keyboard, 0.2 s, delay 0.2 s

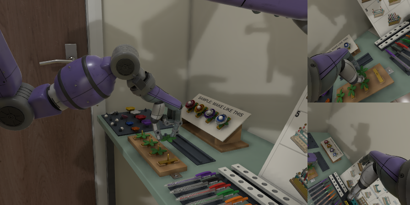R 192 -33 467, 0 100 0, 65 0 76, 96, tips 15 -12 123, 21 106 124, 4 106 125, -13 107 122. L 37 272 657, 1 100 0, -91 0 -41, 11, tips 15 -27 124, 16 -64 126, 6 -44 71, -10 -40 63. Base. Camera 339, 0 27 96, 100 -1 0

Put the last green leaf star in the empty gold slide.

L> f7 s10 x11
